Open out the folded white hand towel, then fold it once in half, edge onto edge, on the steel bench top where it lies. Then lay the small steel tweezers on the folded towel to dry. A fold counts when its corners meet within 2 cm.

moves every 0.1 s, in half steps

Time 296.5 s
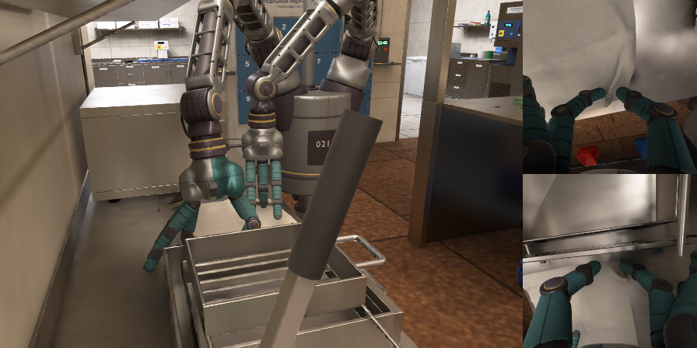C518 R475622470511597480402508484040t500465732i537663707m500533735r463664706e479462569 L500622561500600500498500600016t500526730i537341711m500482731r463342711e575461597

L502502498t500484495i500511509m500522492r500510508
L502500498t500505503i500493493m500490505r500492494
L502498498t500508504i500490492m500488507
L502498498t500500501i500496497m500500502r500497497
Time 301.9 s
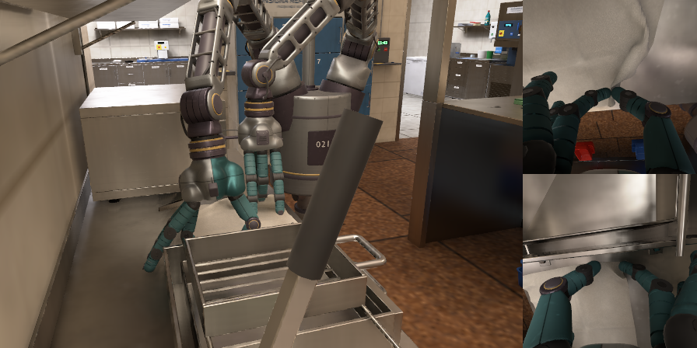C518 R475622470511597481402508484040t500465732i537663707m500533735r463664706e479461569 L498611546500600495484505599000t500518730i537376732m500491732r463376732e575459597

L517462540502466502500
L516470534504466499500
L516480530504466499500
L516484528502466500500
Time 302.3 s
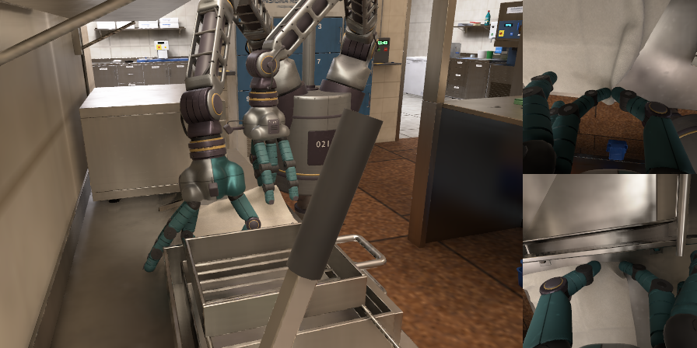C518 R475622470511597481402508484040t500465732i537663707m500533735r463664706e479462569 L502606553501600496459504591000t500518730i537376732m500491732r463376732e576450602

L518486528502466498500
L518486528502466498500
L517488526502468500500
L512492519502480500500
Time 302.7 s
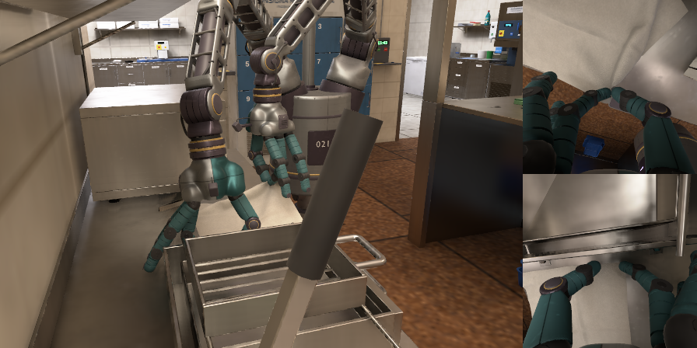C518 R475622470512597481402509484040t500465732i537663707m500533735r463664706e479462569 L505604558501600497438503579000t500518730i537376732m500491732r463376732e575444607

Rm500505501
hold
hold
hold
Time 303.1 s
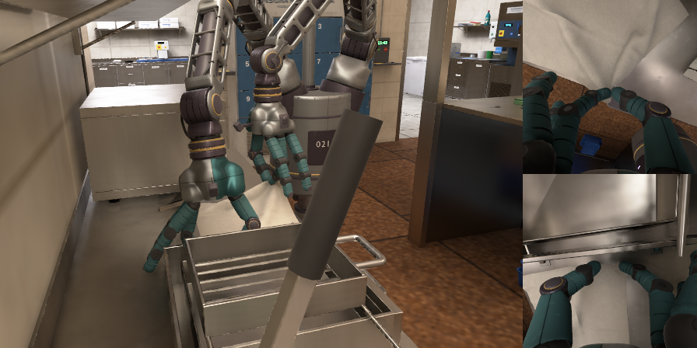C518 R475622470511597480402508484040t500465732i537663707m500533734r463664706e479462569 L505604558502600498438503578000t500518730i537376732m500491732r463376732e575443607

hold
hold
Rm500504502 L501498504500502500500
L494512513502514502500e504522483
L486526520502528502500e505534475
